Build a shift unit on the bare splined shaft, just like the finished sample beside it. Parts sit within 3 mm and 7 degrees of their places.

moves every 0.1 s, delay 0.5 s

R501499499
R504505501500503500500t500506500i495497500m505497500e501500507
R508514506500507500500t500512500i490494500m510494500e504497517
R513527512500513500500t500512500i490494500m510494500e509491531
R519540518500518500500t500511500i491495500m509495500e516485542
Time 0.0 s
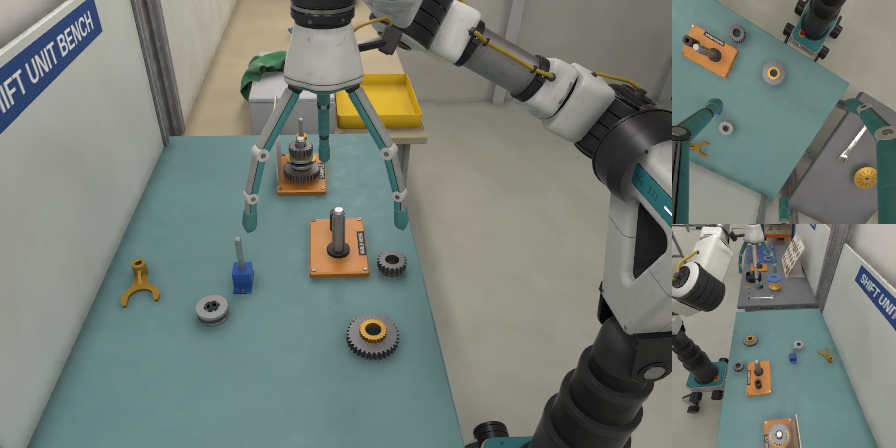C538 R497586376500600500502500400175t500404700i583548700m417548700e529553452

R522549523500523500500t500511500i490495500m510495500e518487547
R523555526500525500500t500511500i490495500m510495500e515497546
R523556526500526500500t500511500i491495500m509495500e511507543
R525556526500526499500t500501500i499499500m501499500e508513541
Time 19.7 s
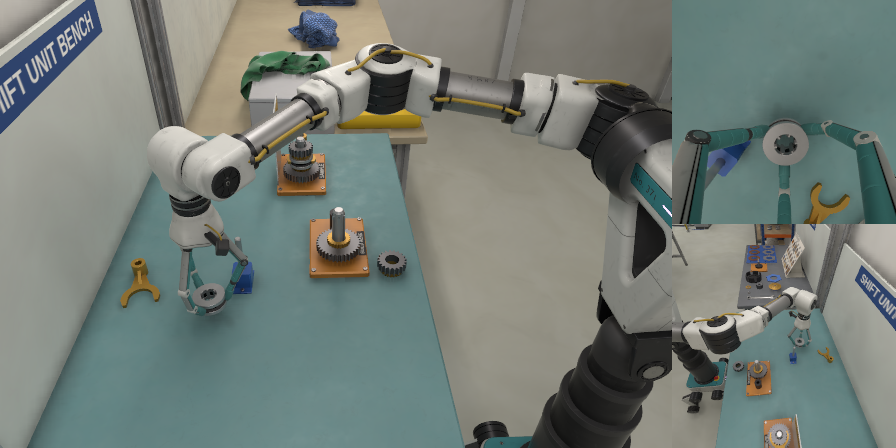C538 R444667414500600500402500480045t500473698i526516699m475515699e522585464

R547457531500497500500t500530489i459476482m541475481
R555469536500496500500t500531489i458475481m542474481
R559479539500496499500t500532489i456474480m543473480
R560484541500495499500t500533489m544473479e537492560
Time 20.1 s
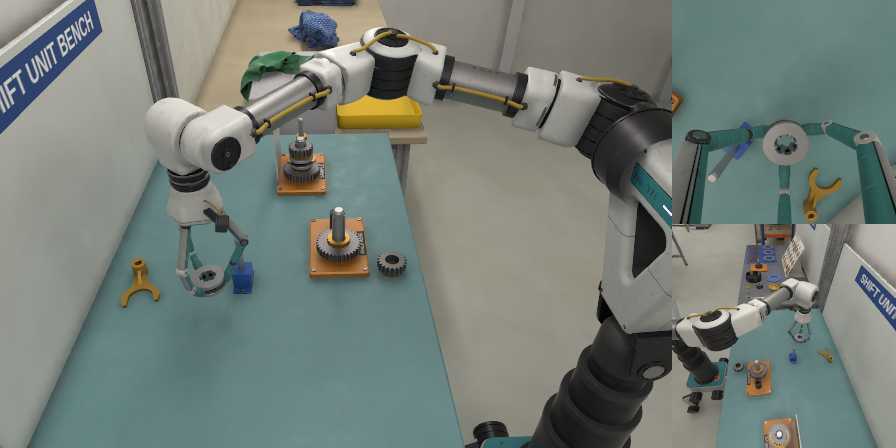C538 R448650416499600500402499479045t500473698i526516699m475515699e524576467

R560486541500495499500t500534488i454473478m546472478
R561487540500495499500i453472477m547471476
R562489539501495499500t500535487i452472477
R561490538501495499500
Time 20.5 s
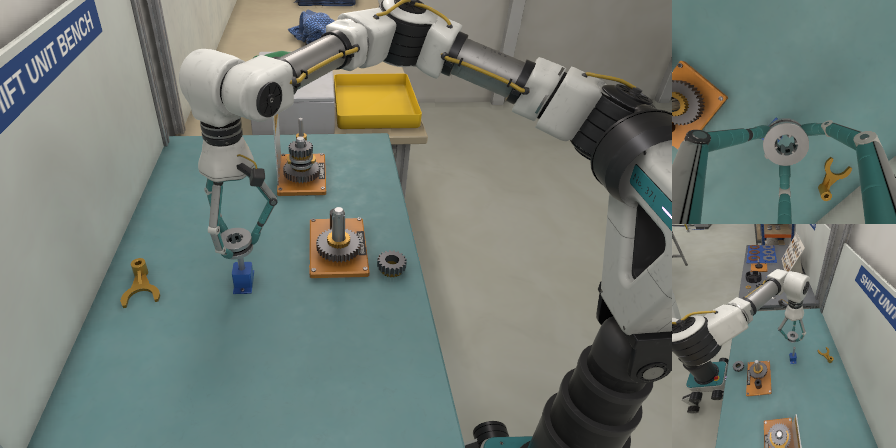C538 R462641426498600500403499476045t500474698i526516699m475516699e534570486

R559490537501495499500e547506546
R555491535500496499500e546508541
R544499529500496499500e538510533
R532508521e528512524
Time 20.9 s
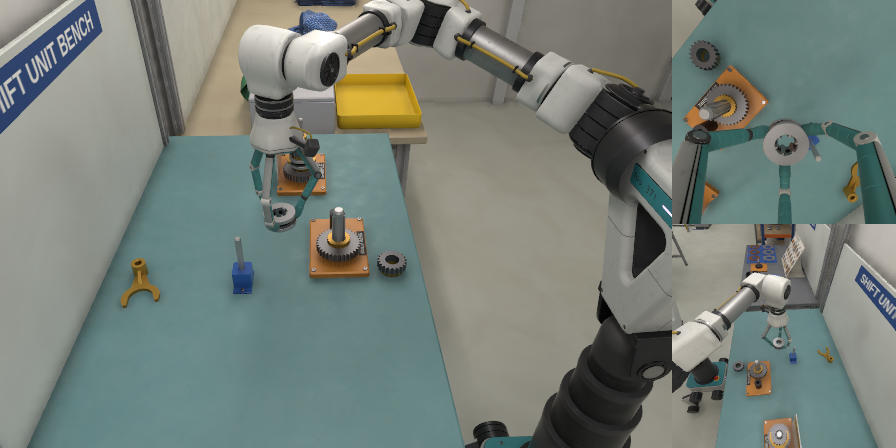C538 R483637441498600500405499470044t500474698i526516699m475516699e547569504

R519514511
R510516505
R505512501
hold
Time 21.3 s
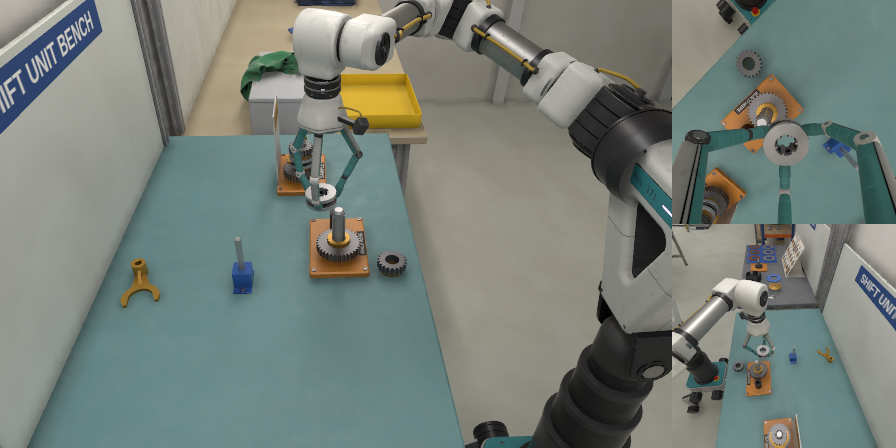C538 R498635451498600500406499466044t500474697i526516699m475516699e561571517

R502501499
hold
hold
R501502498
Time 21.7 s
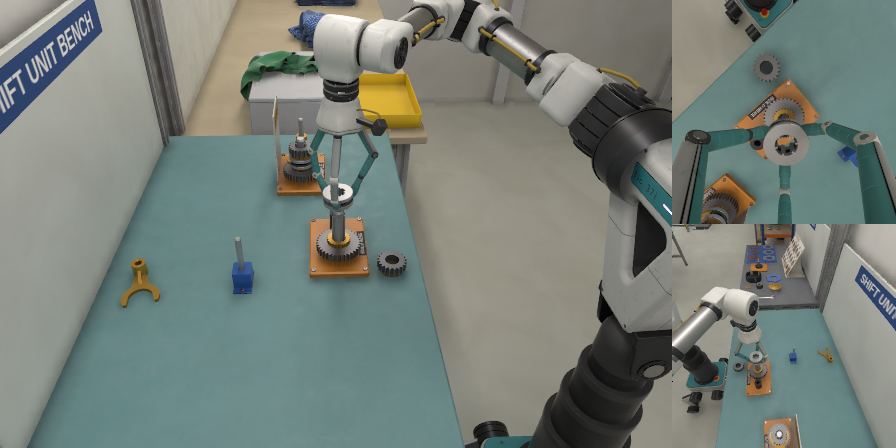C538 R502640454499600500407499464044t500474697i526516699m475516699e565574521

R502506497
R502511497
R502513498
R501515499
R501516500500501500500
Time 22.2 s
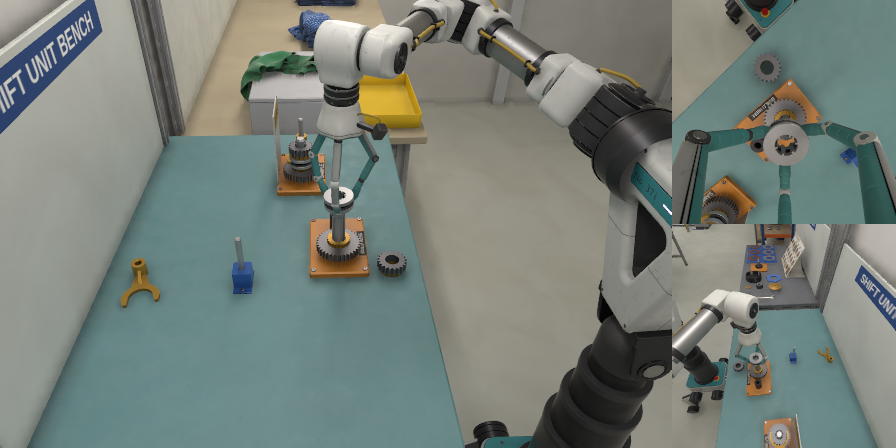C538 R503642454499600500407500464044t500474697i526516699m475516699e565574521

R502523499t500534488i452472476m548471476
R503528499
R503530499
R503530499e501511503
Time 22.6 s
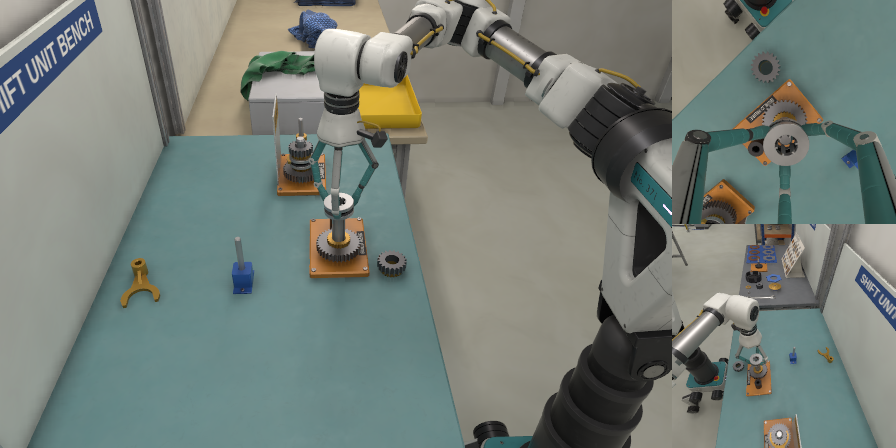C538 R503646454499600500407500464044t500475697i525516699m475516699e565576521

R502524499e501507502
R502516499
R502510499
R502506499
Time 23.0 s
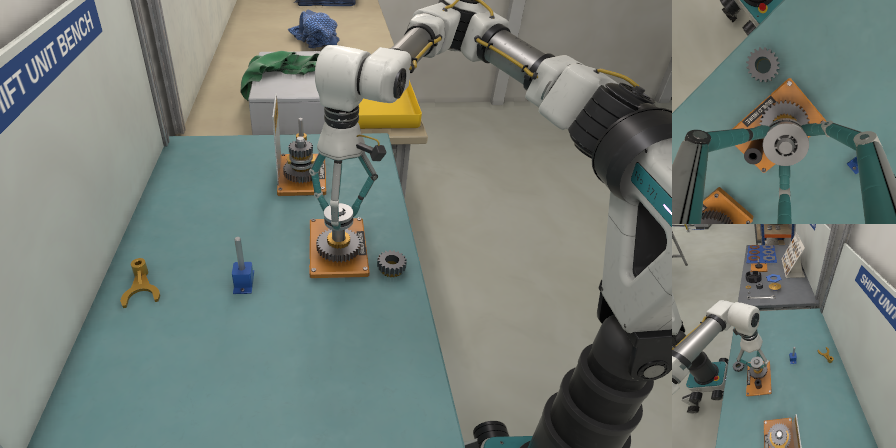C538 R503655454499600500406499465044t500475697i525516699m475516699e564579522

hold
hold
Rm549472476
hold
